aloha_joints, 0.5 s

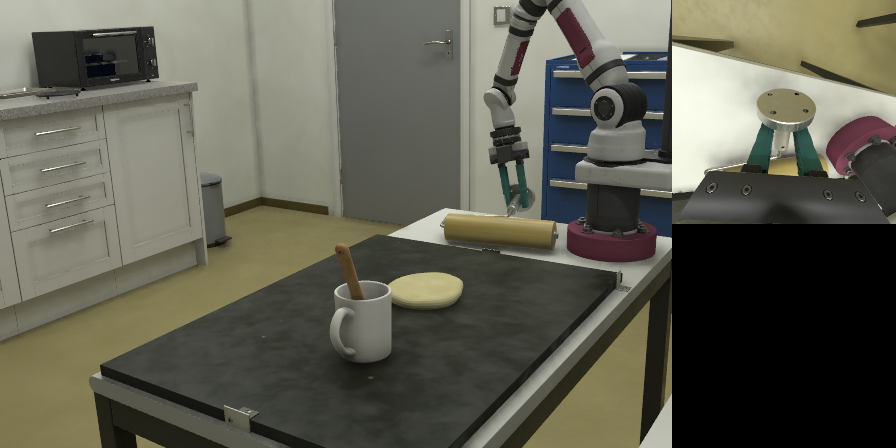R joints 110 31 127 -10 43 -130, -81 -237 31, 10 24 -97, -16 96 22, 23. Camera 1503 445 479, -77 -58 -27, -59 80 -4
[1.913, 0.538, 2.219, -0.170, 0.749, -2.277, 0.29]

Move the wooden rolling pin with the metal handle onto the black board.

[1.909, 0.357, 2.206, -0.236, 0.988, -2.350, 0.02]
